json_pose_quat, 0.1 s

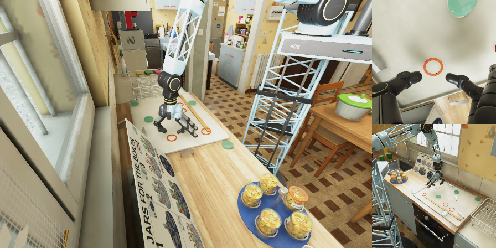R 512 -511 50, 0 0 -100, -35 94 0, 52, tips 0 -39 161, 30 125 157, 0 36 163, -30 125 157. Camera 1113 -154 589, -75 -34 -57, -43 90 2
{"arm": {"position": [0.512, -0.511, 0.050], "rotation": [0.001, 0.179, -0.984, -0.001], "gripper": 0.052, "thumb": [0.000, -0.039, 0.161], "index": [0.030, 0.125, 0.157], "middle": [0.000, 0.036, 0.163], "ring": [-0.030, 0.125, 0.157]}}

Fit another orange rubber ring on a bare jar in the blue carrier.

{"arm": {"position": [0.512, -0.511, 0.037]}}
